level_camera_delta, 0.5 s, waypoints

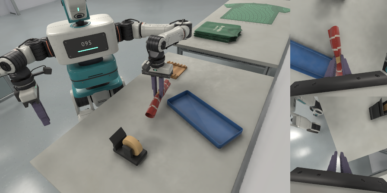R -443 532 536, 4 100 -8, 45 -9 -89, 12. L 18 577 718, 0 100 0, -92 0 40, 18. Base. Camera 659, -5 63 77, 100 8 0

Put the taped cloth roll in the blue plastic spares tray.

R500500500 L595496456500434499492 B500500500
